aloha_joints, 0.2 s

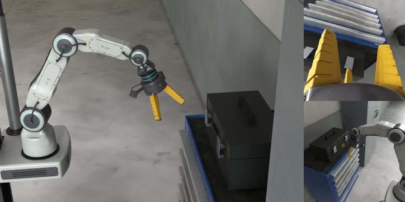R joints 10 21 87 48 -38, 565 -87 1118, 39 -7 -92, -43 87 -25, 101. Torso joints 495. Camera 371 -1781 2009, 7 89 -45, 100 -9 -2
[0.171, 0.375, 1.519, 0.842, -0.670, 1.00, 0.495]

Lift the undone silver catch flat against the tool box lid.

[0.175, 0.360, 1.528, 0.853, -0.673, 1.00, 0.495]
